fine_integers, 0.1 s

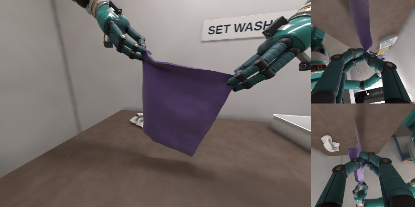R 488 -95 273, -8 67 -73, -100 -9 3, 0, tips 0 -4 145, 12 0 145, -12 5 146. L 496 145 353, -2 -71 -70, 89 -32 31, 0, tips 0 7 144, 12 -6 145, -12 -6 145. Base. Head 15 15. Camera 198 24 289, 93 25 -26, 26 -97 0
48819,-9512,27278,-18773,17312,7648,0,0,-368,14452,1151,-38,14486,-1152,521,14641,49604,14487,35326,20633,12666,-5484,0,0,707,14362,1151,-626,14490,-1151,-563,14456,0,0,0,2602,2626

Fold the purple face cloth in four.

49766,-10742,29116,-19236,18080,6759,0,0,1788,13084,1152,-1441,13694,-1151,-1344,13655,50150,13994,34404,19756,13898,-6176,0,0,-467,13766,1151,177,14096,-1152,130,14151,-11,-3,1,2598,2627
